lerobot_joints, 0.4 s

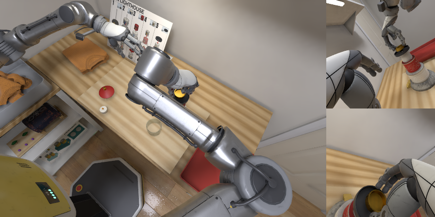R joints 75 46 -66 122 53 -112 115, 623 -124 1046, 0 0 -100, 85 -53 0, 48, tips 13 18 134, 27 83 135, 7 83 135, -11 46 61. L joints 45 58 -30 108 107 -51 -32, 647 158 1046, 14 -45 -88, -26 84 -47, 99, tips 9 7 133, 26 -109 135, 7 -109 135, -11 -43 71. Torso joints 720. Base. Camera 324 -247 1537, 36 24 -90, 60 -80 3
{"right_j1.pos": 74.9, "right_j2.pos": 45.8, "right_j3.pos": -65.9, "right_j4.pos": 122.2, "right_j5.pos": 53.5, "right_j6.pos": -112.1, "right_j7.pos": 114.6, "right_grip.pos": 46, "right_thumb_x.pos": 13.3, "right_thumb_y.pos": 18.3, "right_thumb_z.pos": 133.7, "right_index_x.pos": 26.6, "right_index_y.pos": 82.6, "right_index_z.pos": 135.3, "right_middle_x.pos": 6.9, "right_middle_y.pos": 82.8, "right_middle_z.pos": 135.2, "right_ring_x.pos": -10.9, "right_ring_y.pos": 46.4, "right_ring_z.pos": 60.9, "left_j1.pos": 45.3, "left_j2.pos": 58.3, "left_j3.pos": -29.7, "left_j4.pos": 107.8, "left_j5.pos": 106.7, "left_j6.pos": -51.5, "left_j7.pos": -31.6, "left_grip.pos": 96, "left_thumb_x.pos": 9.3, "left_thumb_y.pos": 6.6, "left_thumb_z.pos": 133.4, "left_index_x.pos": 25.8, "left_index_y.pos": -108.9, "left_index_z.pos": 135.3, "left_middle_x.pos": 6.8, "left_middle_y.pos": -108.8, "left_middle_z.pos": 135.0, "left_ring_x.pos": -10.7, "left_ring_y.pos": -43.3, "left_ring_z.pos": 70.9, "t1.pos": 720.5, "forward.pos": 0.0, "left.pos": 0.0, "turn_left.pos": 0.0}

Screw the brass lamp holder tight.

{"right_j1.pos": 70.3, "right_j2.pos": 57.3, "right_j3.pos": -62.9, "right_j4.pos": 126.3, "right_j5.pos": 52.9, "right_j6.pos": -80.8, "right_j7.pos": 72.4, "right_grip.pos": 54, "right_thumb_x.pos": 12.7, "right_thumb_y.pos": 13.9, "right_thumb_z.pos": 133.8, "right_index_x.pos": 25.6, "right_index_y.pos": 87.0, "right_index_z.pos": 135.3, "right_middle_x.pos": 6.9, "right_middle_y.pos": 86.2, "right_middle_z.pos": 135.2, "right_ring_x.pos": -10.9, "right_ring_y.pos": 44.5, "right_ring_z.pos": 69.3, "left_j1.pos": 45.3, "left_j2.pos": 58.2, "left_j3.pos": -29.8, "left_j4.pos": 107.7, "left_j5.pos": 106.7, "left_j6.pos": -51.5, "left_j7.pos": -31.6, "left_grip.pos": 96, "left_thumb_x.pos": 9.1, "left_thumb_y.pos": 6.6, "left_thumb_z.pos": 133.4, "left_index_x.pos": 25.6, "left_index_y.pos": -108.4, "left_index_z.pos": 135.3, "left_middle_x.pos": 6.7, "left_middle_y.pos": -108.9, "left_middle_z.pos": 135.0, "left_ring_x.pos": -10.8, "left_ring_y.pos": -44.0, "left_ring_z.pos": 70.6, "t1.pos": 720.5, "forward.pos": 0.1, "left.pos": 0.0, "turn_left.pos": 0.0}
